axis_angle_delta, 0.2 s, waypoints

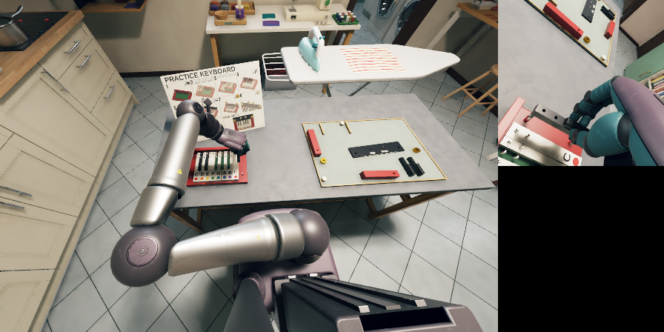R 385 164 128, -3 -5 -100, -6 -100 5, 6, tips 15 37 124, 24 58 125, 7 58 125, -10 43 56, -22 42 51. Base. Head -4 60. Camera 7 151 666, 50 -4 -87, -8 -100 0

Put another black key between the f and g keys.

position: 0.6 8.0 0.0; rotation: 0.16 -0.59 0.79 3.1; gripper: 0.0; thumb: 0.1 1.4 -0.5; index: -0.1 -0.7 -0.2; middle: -0.1 -0.6 -0.2; ring: 0.0 0.0 0.0; little: 0.1 -0.1 0.1
base: 0.0 0.0 0.0
